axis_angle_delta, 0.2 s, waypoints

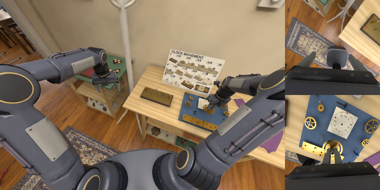R 377 -501 123, 0 0 -100, -2 -100 0, 11. L 496 142 250, 0 0 -100, 0 -100 0, 110. Base. Camera 49 -11 736, 62 -7 -78, -11 -99 0

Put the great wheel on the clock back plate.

right position: 2.1 3.2 3.6; rotation: 0.12 0.22 -0.97 0.4; gripper: 0.0
left position: 0.0 0.0 0.0; rotation: -0.76 -0.65 0.01 0.1
base: 0.0 0.0 0.0
